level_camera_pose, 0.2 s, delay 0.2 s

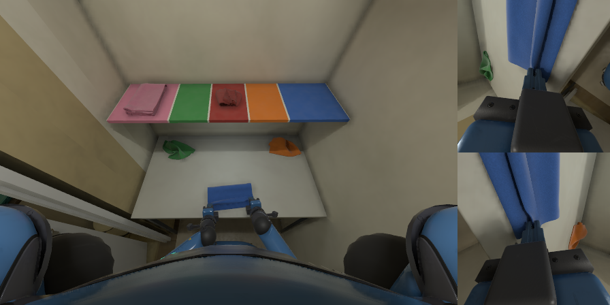R 125 846 282, -7 70 72, -7 -72 69, 4. L -102 842 243, -7 69 72, 7 72 -69, 4. Base. Head 0 54. Camera 1698, 0 81 58, 100 0 0
R531712320493570572493428569004 L475711311493569572507572431004 B500500500 E500500

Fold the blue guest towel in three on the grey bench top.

R531706322493571570493429570000 L474706312493571570507571429006
